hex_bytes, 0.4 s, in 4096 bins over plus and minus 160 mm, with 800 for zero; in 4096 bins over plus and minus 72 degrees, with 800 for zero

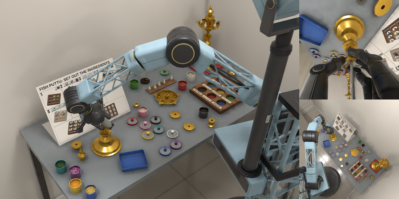R -197 1126 1227, 31 84 45, -76 -6 64, 27, tips 0 -22 175, 30 4 175, 0 29 179, -30 4 175. Base. Camera 1284, 0 63 78, 100 0 0

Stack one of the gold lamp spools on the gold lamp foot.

83D7FF8727F97EF805D0080077183280080D8008008FE84C80080D800800800800
